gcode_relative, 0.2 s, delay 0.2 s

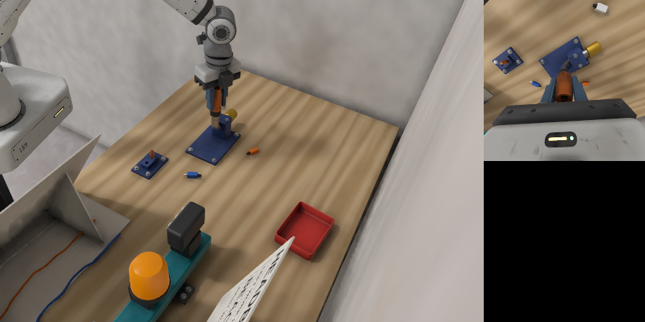R 601 212 152, 0 0 -100, 60 80 0, 29. Base. Camera 872 -671 852, -15 70 -70, 96 28 8

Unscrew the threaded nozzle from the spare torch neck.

G91 G1 X0.4 Y0.8 Z1.1 A0.0 B0.0 C25.5 S0.0
